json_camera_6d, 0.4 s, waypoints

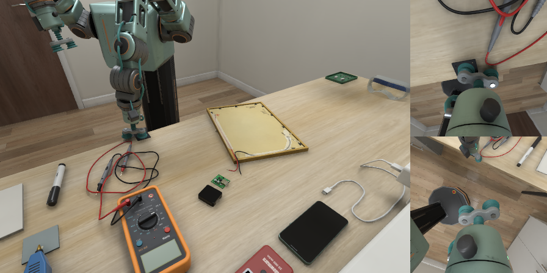R -408 -256 634, 26 85 45, -36 52 -77, 40. L -230 -2 706, -7 82 57, -99 2 -14, 0. Camera 413, -1 -81 -58
{"right": {"position": [-0.408, -0.256, 0.634], "rotation": [0.897, -0.042, -0.440, -0.356, 0.524, -0.774], "gripper": 0.040}, "left": {"position": [-0.230, -0.002, 0.706], "rotation": [0.125, 0.571, -0.812, -0.990, 0.016, -0.142], "gripper": 0.000}}

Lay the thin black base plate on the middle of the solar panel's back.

{"right": {"position": [-0.408, -0.256, 0.634], "rotation": [0.897, -0.043, -0.440, -0.355, 0.523, -0.775], "gripper": 0.040}, "left": {"position": [-0.206, -0.049, 0.676], "rotation": [0.130, 0.325, -0.937, -0.990, -0.006, -0.140], "gripper": 0.000}}
